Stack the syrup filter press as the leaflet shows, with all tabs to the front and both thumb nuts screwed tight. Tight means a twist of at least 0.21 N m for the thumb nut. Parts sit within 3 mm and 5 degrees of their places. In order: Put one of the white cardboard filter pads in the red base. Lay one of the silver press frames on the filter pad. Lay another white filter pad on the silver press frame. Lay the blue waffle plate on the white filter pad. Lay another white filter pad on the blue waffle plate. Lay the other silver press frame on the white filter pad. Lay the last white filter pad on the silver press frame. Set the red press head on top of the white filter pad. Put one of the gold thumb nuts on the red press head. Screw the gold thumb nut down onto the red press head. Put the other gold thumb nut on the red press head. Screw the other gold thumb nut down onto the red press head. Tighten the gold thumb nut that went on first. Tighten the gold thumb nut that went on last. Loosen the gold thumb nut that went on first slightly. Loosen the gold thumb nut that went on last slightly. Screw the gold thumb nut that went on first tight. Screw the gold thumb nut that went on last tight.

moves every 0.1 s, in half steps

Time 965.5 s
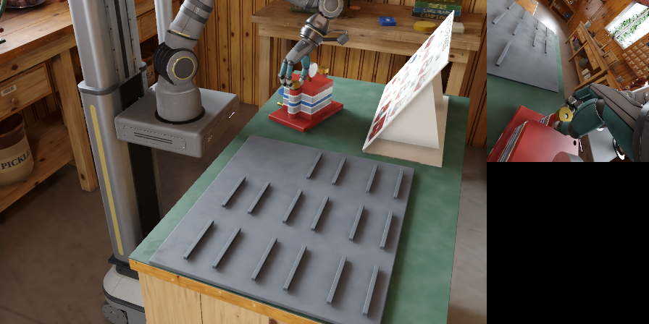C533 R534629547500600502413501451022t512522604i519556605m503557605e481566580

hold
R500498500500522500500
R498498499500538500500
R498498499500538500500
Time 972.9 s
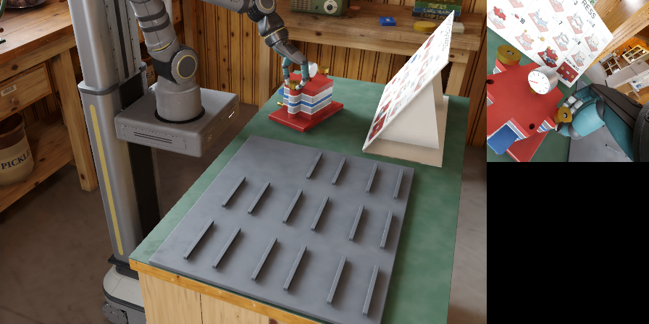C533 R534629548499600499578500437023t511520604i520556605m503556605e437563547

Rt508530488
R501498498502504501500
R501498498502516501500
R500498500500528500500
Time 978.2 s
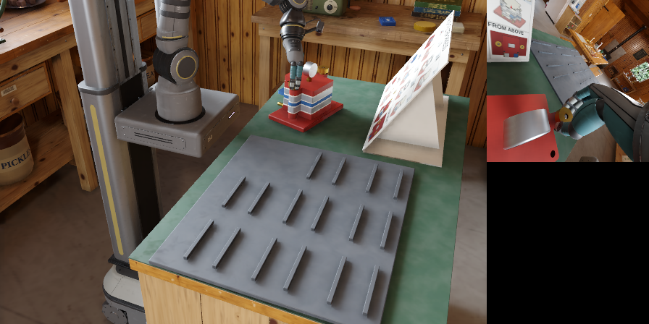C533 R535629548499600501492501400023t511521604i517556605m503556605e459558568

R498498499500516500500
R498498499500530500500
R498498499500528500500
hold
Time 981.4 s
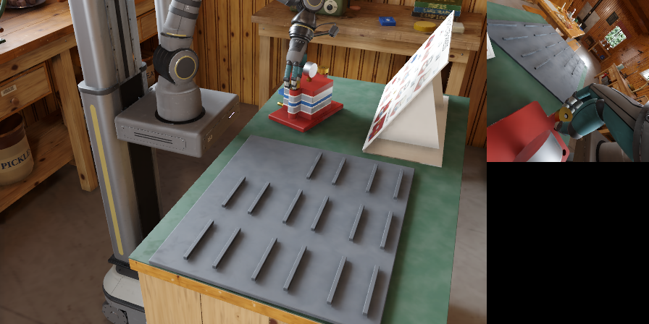C533 R534629547499600501452501412022t512521604i518556605m503556605e469560575

R497500501500516500500
R497498501500530500500
R499498502500528500500
Rt508529489m500488495
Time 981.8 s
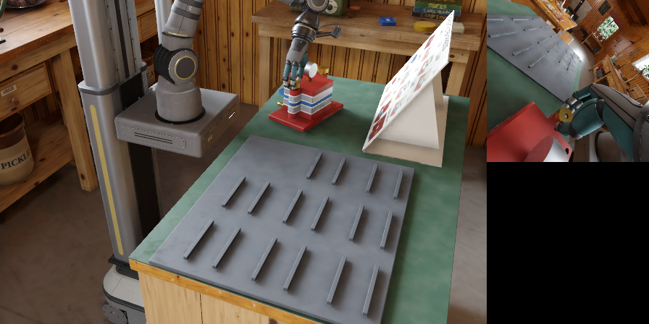C533 R535629547500600501441500419022t511521604i518556605m503557606e472561576

hold
R497500501
hold
hold
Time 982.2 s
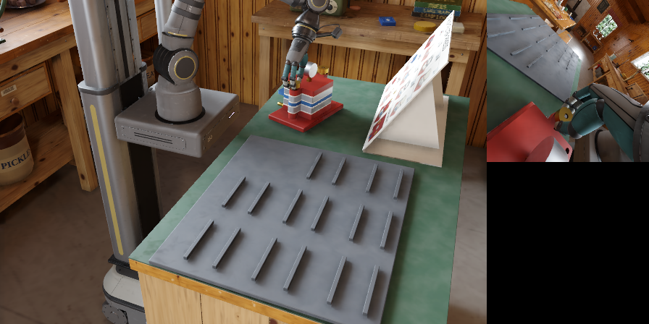C533 R534629547500600501441501420022t513521604i518556605m503556605e472561576

R497498501502502501500
hold
R499498502500504500500
R499500502500516500500
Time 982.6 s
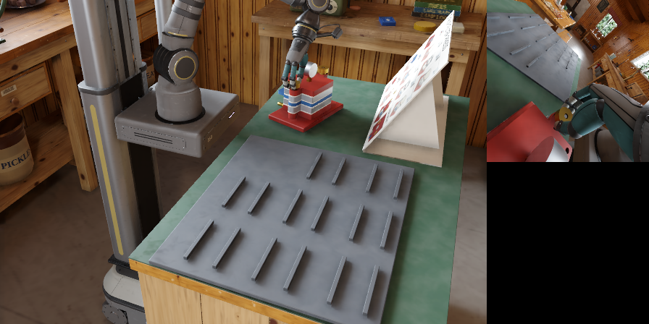C533 R534629547500600501440501420022t513521604i518556605m503556605e473561576

R500500500500528500500
R500498500500528500500
hold
hold
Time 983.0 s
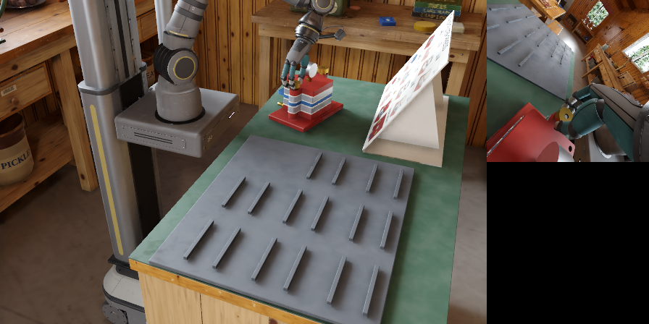C533 R534629547500600501430500429022t512522604i518555605m503557605e476563577

hold
hold
hold
hold
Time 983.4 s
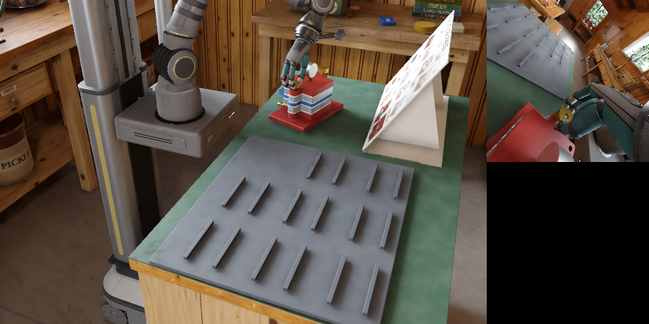C533 R534629547500600501430500429022t513522604i518555605m503557605e476563577

R499498502503516499500
R499498502503530499500e520510513
R499498502502528501500
R499498502500516500500
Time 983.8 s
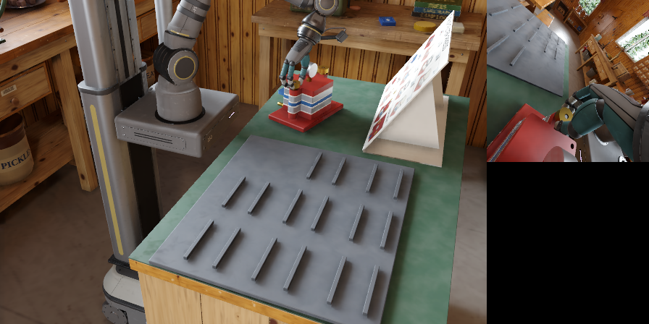C533 R534629547500600502422501438022t513522604i518555605m503557605e478564579

R499498502500506500500
hold
hold
hold
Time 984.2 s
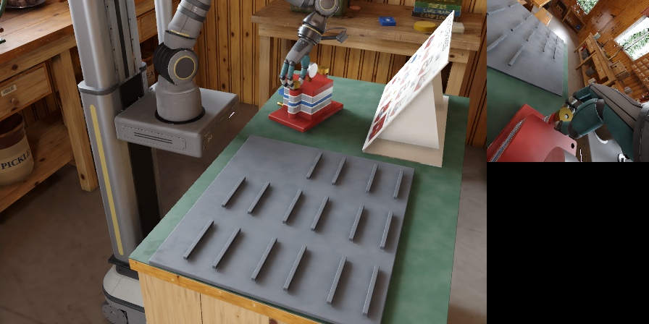C533 R534629547500600501421501439022t513522604i518555605m503557605e479564579

hold
Rt507525491i499483494m501489496
Rt503512497i499492498m501495498
Rt499500500i500501500m500501500
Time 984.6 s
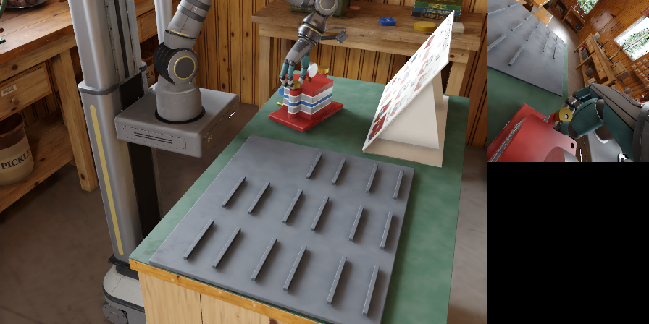C533 R534629547500600501421501439023t513521604i518556605m503558605e479564579

Rt500499500
Rt500498500i500501500m499501500
Rt500498500i500501500m500502500
Rt500496500i499503500m500503500
Rt500491500i499510500m500509500
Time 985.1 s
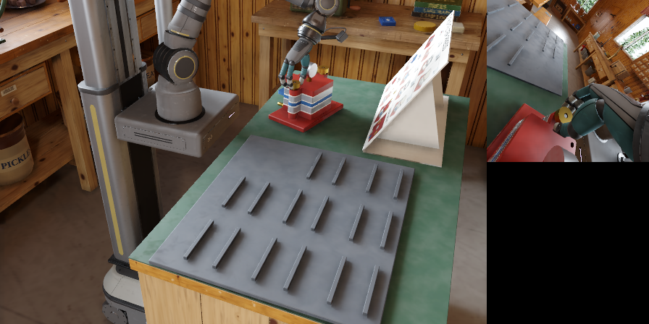C533 R534629547500600501420501440029t512518605i519559606m503561606e479564579

Ri499512500m500507500
Ri500508500
Rt500498500i500502500m501502500
hold
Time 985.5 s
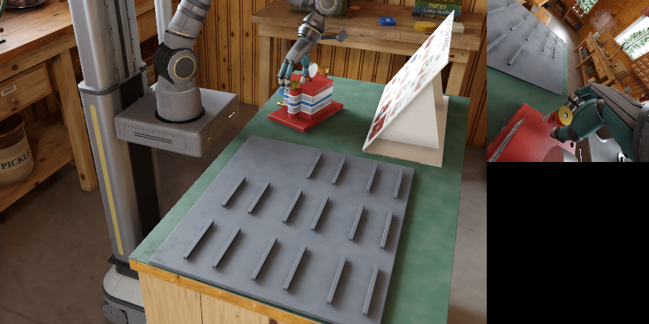C533 R534629547500600501420501440045t512511605i518570606m503567606e479564579

Ri500498500
hold
hold
hold
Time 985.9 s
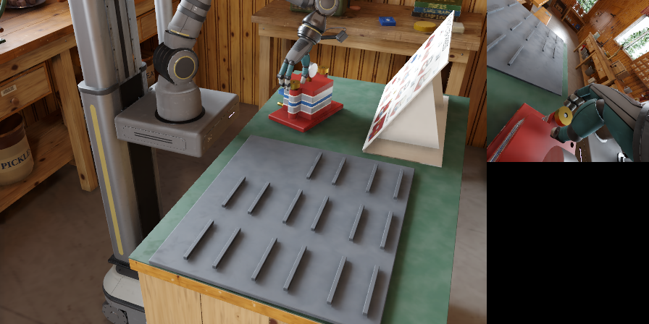C533 R534629547500600501420501440044t512511605i518568606m503568606e479564579

hold
hold
hold
hold
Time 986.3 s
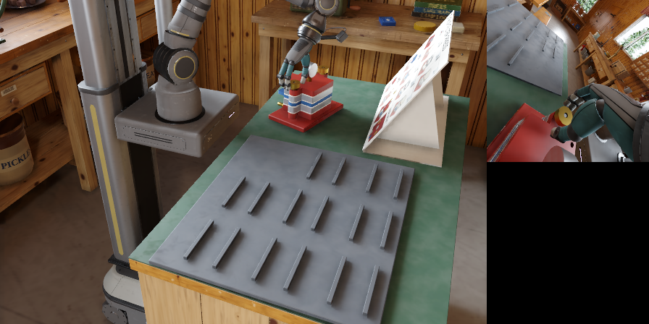C533 R534629547500600501420501440044t512511605i518568606m503568606e479564579

hold
hold
hold
hold
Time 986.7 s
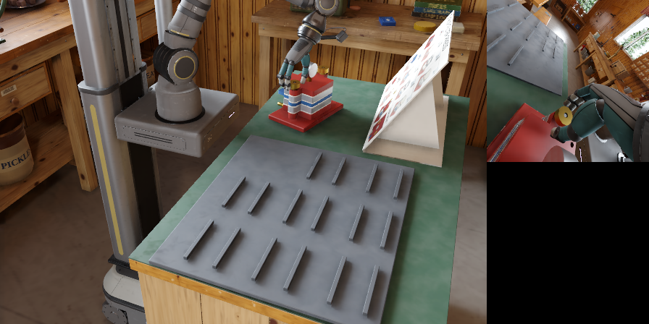C533 R534629547500600501420501440044t512511605i518568606m503568606e479564579

hold
hold
hold
hold
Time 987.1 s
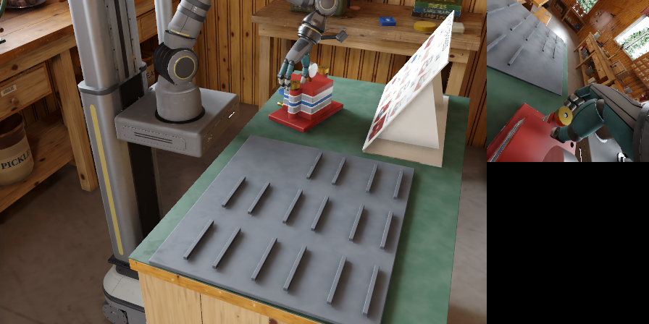C533 R534629547500600501420501440044t512511605i518568606m503568606e479564579

hold
hold
hold
hold
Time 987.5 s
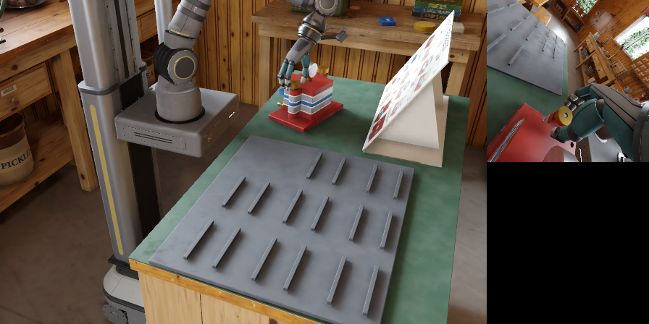C533 R534629547500600501420501440044t512511605i518568606m503568606e479564579

hold
hold
hold
hold
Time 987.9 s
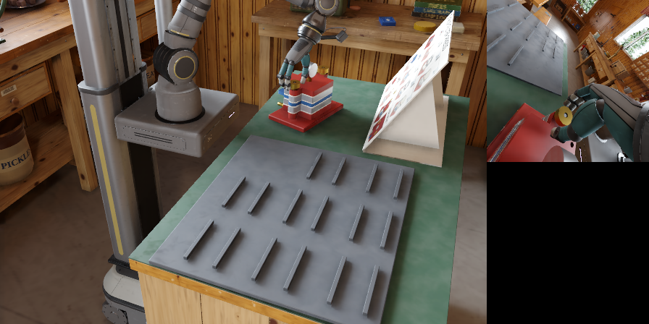C533 R534629547500600501420501440044t512511605i518568606m503568606e479564579

hold
hold
hold
hold
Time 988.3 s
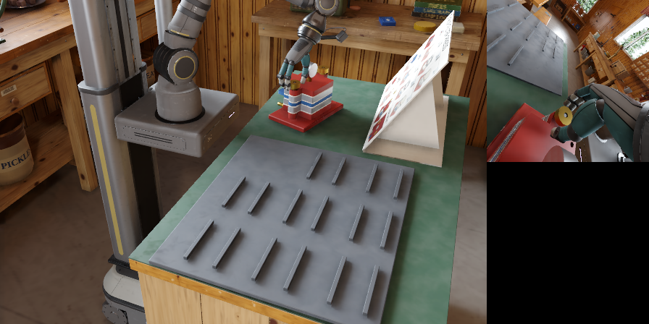C533 R534629547500600501420501440044t512511605i518568606m503568606e479564579

hold
hold
hold
hold
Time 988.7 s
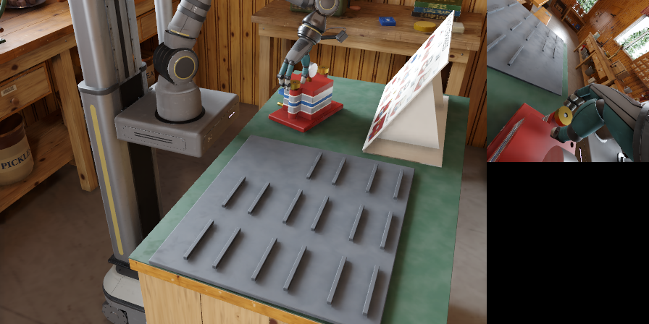C533 R534629547500600501420501440044t512511605i518568606m503568606e479564579

hold
hold
hold
hold
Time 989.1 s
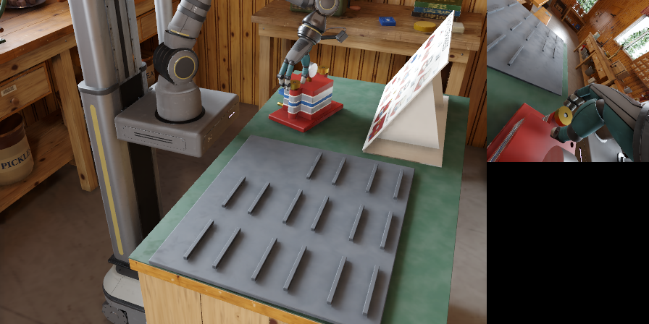C533 R534629547500600501420501440044t512511605i518568606m503568606e479564579

hold
hold
hold
hold
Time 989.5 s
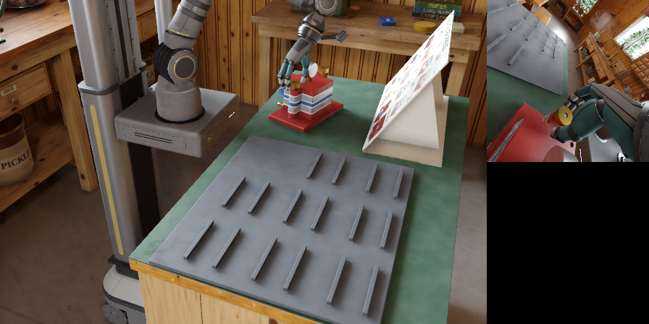C533 R534629547500600501420501440044t512511605i518568606m503568606e479564579

hold
hold
hold
hold
